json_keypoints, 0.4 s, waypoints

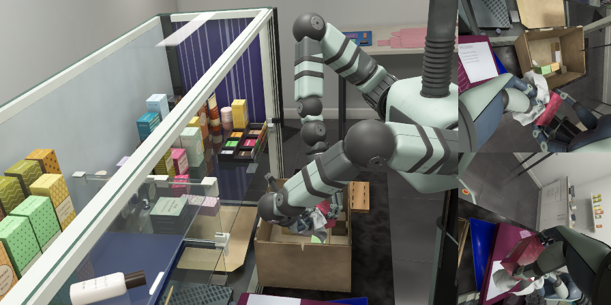R 340 -6 361, 33 6 -94, -38 92 -8, 67, tips 15 -1 105, 17 79 106, 4 78 105, -11 78 102. L 383 1 365, -90 -40 -17, -30 29 91, 0, tips 10 -37 104, 18 -41 105, 3 -43 107, -10 -38 102. Base. Camera 702 966 1093, -11 -88 -46, -98 19 -11
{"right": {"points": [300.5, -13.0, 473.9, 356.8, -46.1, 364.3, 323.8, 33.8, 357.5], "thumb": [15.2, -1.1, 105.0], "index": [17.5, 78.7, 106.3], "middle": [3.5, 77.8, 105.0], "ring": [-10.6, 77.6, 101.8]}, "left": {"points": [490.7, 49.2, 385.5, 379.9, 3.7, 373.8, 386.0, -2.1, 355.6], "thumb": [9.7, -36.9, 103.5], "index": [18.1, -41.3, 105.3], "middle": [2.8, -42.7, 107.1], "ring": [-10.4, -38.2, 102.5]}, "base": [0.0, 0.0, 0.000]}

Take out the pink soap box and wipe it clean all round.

{"right": {"points": [301.4, -14.1, 474.1, 355.1, -40.2, 363.9, 327.6, 26.3, 358.4], "thumb": [14.2, 29.9, 103.4], "index": [17.2, 65.7, 107.3], "middle": [3.5, 68.4, 104.4], "ring": [-10.5, 73.4, 101.9]}, "left": {"points": [493.4, 42.3, 375.9, 382.8, -4.0, 364.4, 388.9, -9.7, 346.2], "thumb": [16.0, -64.2, 88.7], "index": [15.3, -23.6, 96.3], "middle": [4.5, -29.1, 99.5], "ring": [-10.4, -38.4, 102.4]}, "base": [0.0, 0.1, 0.000]}
